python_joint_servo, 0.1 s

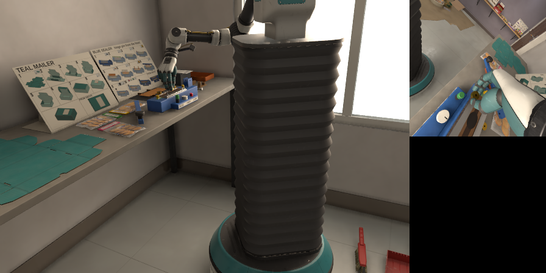R joints 2 41 97 74 -78 -61, 391 -353 887, 0 0 -100, 44 90 0, 16, tips 15 31 124, 23 62 125, 6 62 125, -10 42 57, -21 42 52. Torso joints 459. Base. Camera 397 1229 1277, -9 -92 -38, -99 12 -5
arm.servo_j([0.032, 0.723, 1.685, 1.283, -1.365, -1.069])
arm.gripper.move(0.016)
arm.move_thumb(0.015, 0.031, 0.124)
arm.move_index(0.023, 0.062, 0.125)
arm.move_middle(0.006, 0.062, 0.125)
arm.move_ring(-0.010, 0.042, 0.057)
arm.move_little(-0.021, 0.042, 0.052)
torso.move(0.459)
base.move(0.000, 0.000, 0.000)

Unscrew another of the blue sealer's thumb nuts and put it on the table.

arm.servo_j([-0.008, 0.599, 1.795, 1.028, -1.258, -0.734])
arm.gripper.move(0.001)
arm.move_thumb(0.015, 0.037, 0.122)
arm.move_index(0.023, 0.059, 0.124)
arm.move_middle(0.006, 0.060, 0.124)
arm.move_ring(-0.010, 0.043, 0.057)
arm.move_little(-0.021, 0.041, 0.052)
